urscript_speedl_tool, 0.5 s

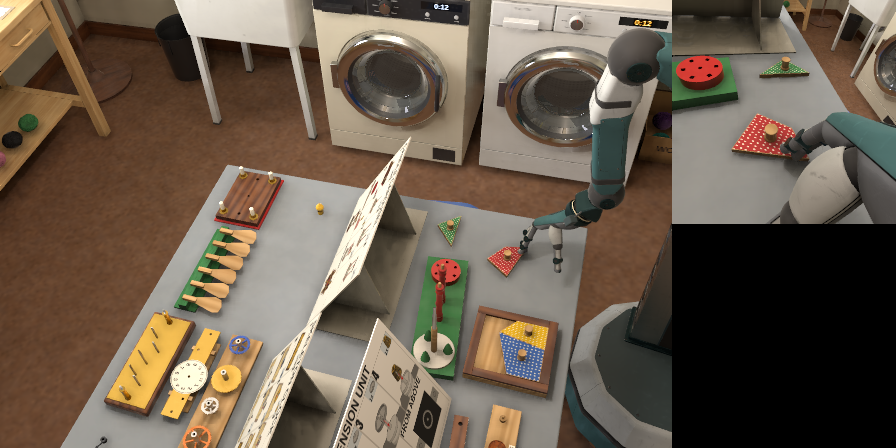R 354 1370 1020, -22 85 -47, -55 29 78, 96, tips 15 -8 124, 24 100 126, 6 104 125. Base. Camera 2218, -8 76 65, 100 10 0

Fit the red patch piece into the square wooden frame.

speedl(in_tool([0.061, 0.078, -0.020, -0.28, 0.05, -0.41]), a=5)
rq_move(92)
set_thumb([0.001, 0.033, 0.001])
set_index([-0.001, -0.035, 0.000])
set_middle([0.000, -0.041, 0.000])
set_base([0.000, 0.000, 0.000])
